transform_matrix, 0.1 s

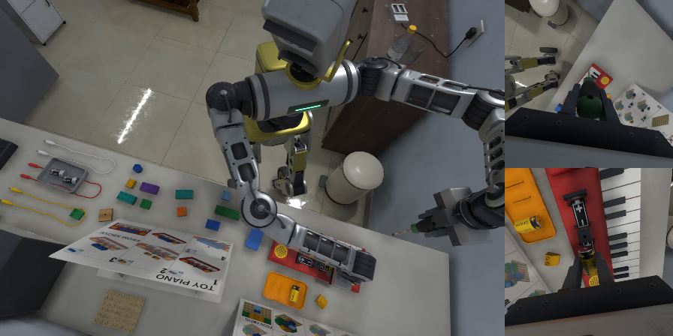R 533 7 80, 0 0 -100, -82 57 0, 24. L 488 177 352, 0 0 -100, 98 -18 -1, 33. Base. Camera 478 -294 937, -37 16 -92, 27 96 6
right matrix: -0.574 -0.819 0.000 0.533 -0.819 0.574 -0.001 0.007 0.001 -0.001 -1.000 0.080; gripper: 0.024
left matrix: 0.179 0.984 -0.004 0.488 0.984 -0.179 0.004 0.177 0.003 -0.005 -1.000 0.352; gripper: 0.033
base: 0.000 0.000 0.000

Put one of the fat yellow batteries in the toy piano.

right matrix: -0.574 -0.819 0.000 0.532 -0.819 0.574 -0.001 0.007 0.001 -0.001 -1.000 0.073; gripper: 0.000
left matrix: 0.179 0.984 -0.004 0.488 0.984 -0.179 0.004 0.177 0.003 -0.005 -1.000 0.353; gripper: 0.023
